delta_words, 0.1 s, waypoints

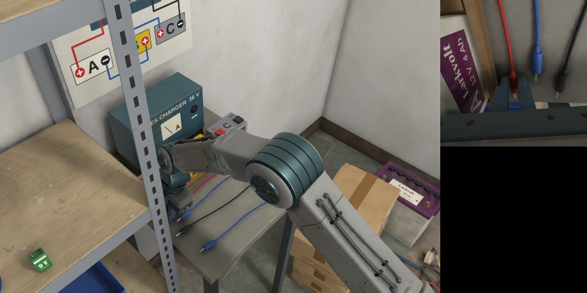R -145 892 618, -18 98 -2, 71 12 -69, 12. Base. Camera 907, 0 72 70, 100 1 0

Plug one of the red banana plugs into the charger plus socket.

R down 1 away 1 tipaway 0 close 11 B500500500
